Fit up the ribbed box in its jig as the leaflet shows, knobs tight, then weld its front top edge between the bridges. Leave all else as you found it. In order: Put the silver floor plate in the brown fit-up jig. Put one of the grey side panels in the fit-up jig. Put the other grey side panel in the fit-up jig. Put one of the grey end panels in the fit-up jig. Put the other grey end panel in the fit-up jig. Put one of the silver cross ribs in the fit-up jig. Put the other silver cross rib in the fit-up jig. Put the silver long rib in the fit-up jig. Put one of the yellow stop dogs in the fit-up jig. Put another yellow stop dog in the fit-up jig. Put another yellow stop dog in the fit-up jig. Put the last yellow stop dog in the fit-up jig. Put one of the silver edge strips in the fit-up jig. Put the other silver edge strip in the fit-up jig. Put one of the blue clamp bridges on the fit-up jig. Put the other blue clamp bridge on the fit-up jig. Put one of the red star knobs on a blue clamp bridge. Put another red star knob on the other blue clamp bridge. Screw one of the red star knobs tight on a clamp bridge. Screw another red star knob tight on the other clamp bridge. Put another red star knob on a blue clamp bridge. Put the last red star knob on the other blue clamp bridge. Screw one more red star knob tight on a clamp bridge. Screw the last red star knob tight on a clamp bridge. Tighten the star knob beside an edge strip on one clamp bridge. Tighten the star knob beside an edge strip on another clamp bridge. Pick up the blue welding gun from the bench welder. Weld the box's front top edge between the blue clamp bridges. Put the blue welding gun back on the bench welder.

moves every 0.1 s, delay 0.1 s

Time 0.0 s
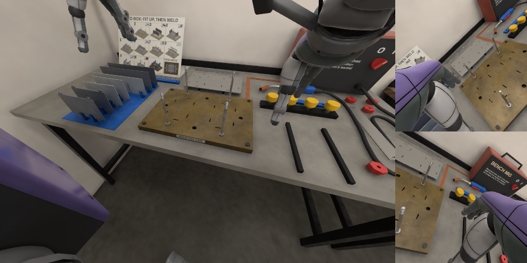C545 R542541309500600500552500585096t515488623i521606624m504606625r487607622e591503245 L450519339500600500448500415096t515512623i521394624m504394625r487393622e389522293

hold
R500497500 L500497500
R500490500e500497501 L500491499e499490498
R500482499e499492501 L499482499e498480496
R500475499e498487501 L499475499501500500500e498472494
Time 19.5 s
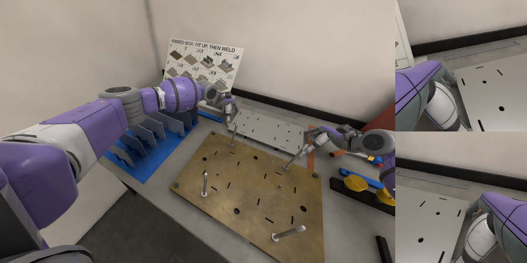C545 R606607338459588525552500585072t513487623i514606623m506544574r490540566e600563231 L543607376540588476449499414072t513512623i515394623m506457575r490460566e450553324

R493492504 L507492496i506502501
R493488504t512502501 L507488495i506503501
R493477503t512501501i506498501 L507476495t513499500i506503501
R493466503t513501501i506497501 L507465495i506504502
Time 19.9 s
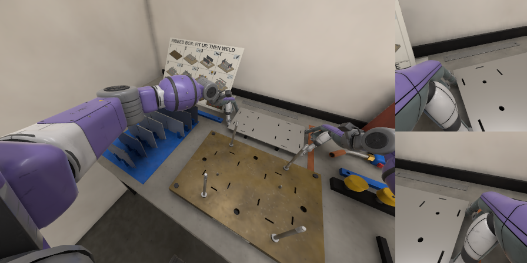C545 R606605337459588524552501585071t513488623i515606623m506544574r490540566e600562231 L542605376540588475449499414071t513512623i515395623m506457575r490460566e449553324

R492457503i506497501 L506457495i506505502
R491456501i506496502 L505457492t514499500i505506502
R489456497i505496502 L503456489t513499501i505507502
R487455493i504494502 L501454485t511498501i505506502
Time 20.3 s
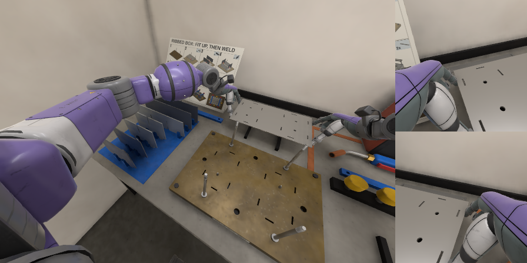C545 R606590337460588524552501585071t515487623i516604624m506544574r490540566e603557230 L542590375540588476449499414071t515513622i515397624m506457575r490460566e447547325

R484455488 L498455480500501499500t512497501i505507502
R483457485t512503501i504494502 L496456478t511496501i505507502
R483461486i504495502 L496461479i505508502
R485468489t512504501i504494502 L498468481t510495501i505507502
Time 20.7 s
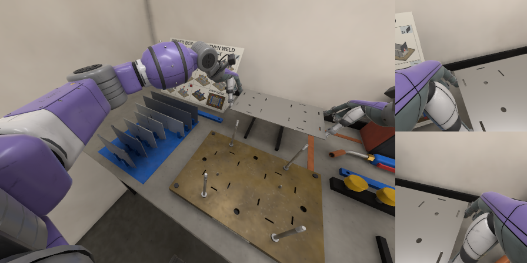C545 R602574331460588525552500585071t515486622i516601625m506544574r490540566e607552225 L538574370540588476449500414070t515514622i516401625m506457575r490460566e440541325

R488479494 L501478486i504508502
Rt511505501 L504487491
Lt509496501
Lt509496501
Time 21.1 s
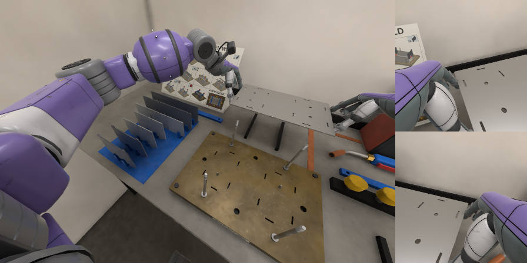C545 R600568328460588524552500585069t516487623i516599626m506544574r490540566e608549223 L536568367540588476449499414066t515512623i516404626m506457575r490460566e437538325

Rt511505501 Lt508496501
Rt510504501 Lt506498500 B496500500
Rt509504501 Lt506498500 B485500500
Rt508504501 L505495494 B470501501
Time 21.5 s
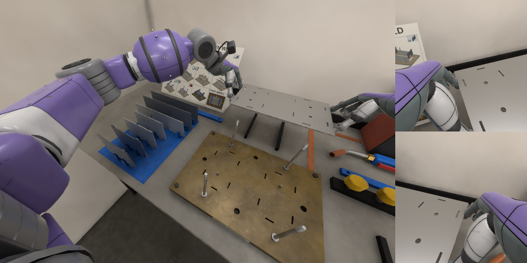C545 R600568328459588524552501585068t516488623i516599626m506544574r490540566e608549223 L536568366540588475449499414064t514510623i515405626m506457575r490460566e437538325

Rt507504501 Lt507498501 B455501501
Rt507503500i504496501 Lt506499501 B446501501
Rt506502500 Lt505498501 B445501501
Rt506502500 B452501502
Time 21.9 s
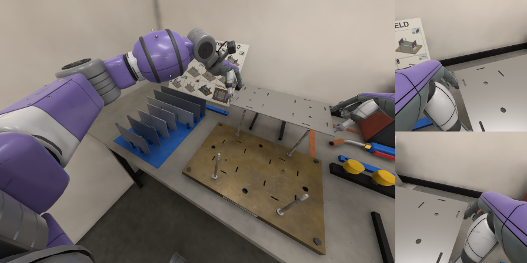C545 R600568328459588524553501585066t515490623i515598626m506544574r490540566e610549226 L536568366540588476450499414064t513510623i515405626m506457575r490460566e439538328

Rt507501500i504496501 Lt506498500 B466501501
Rt507501500 Lt506499500 B484501500
Rt506501500
hold
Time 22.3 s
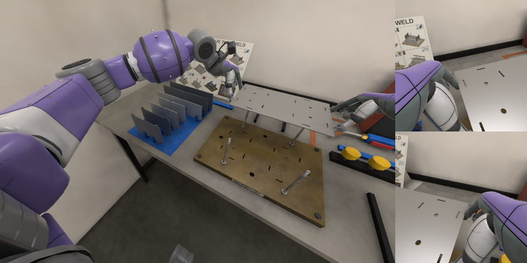C545 R600568328460588525553500585064t514491623i515597626m506544574r490540566e609549224 L537567367540588476450500414062t513509623i515406626m506457575r490460566e438538326

Rt505501500i504497501 Li505503501
Ri504496501
hold
Li505502501
